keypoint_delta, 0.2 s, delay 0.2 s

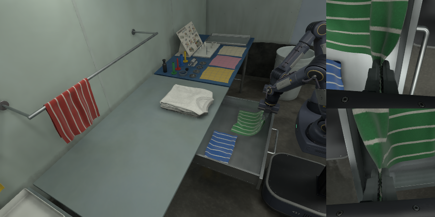R 646 904 1135, -7 100 4, -87 -8 48, 4. L 557 905 972, -6 100 4, 87 7 -48, 3. Base. Camera 1772, -7 61 79, 99 11 0

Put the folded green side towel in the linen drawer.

R516520491511499494503500499 L517519490509499495501500500 B500500500
